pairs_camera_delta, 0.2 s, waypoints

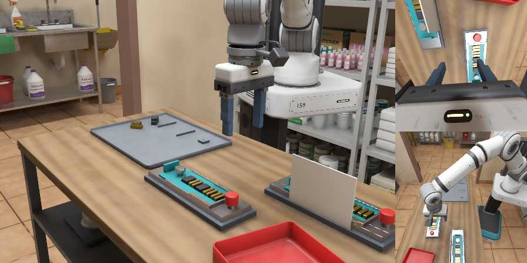R 88 -13 819, 0 94 34, -79 21 -58, 70. Base. Camera 1316, 0 -94 -34

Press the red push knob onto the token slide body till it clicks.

position x=+1 y=-1 z=+0 rotation rx=-0.2 ry=+0.1 rz=-0.1 | base forward=+1 left=+0 turn_left=+0.0
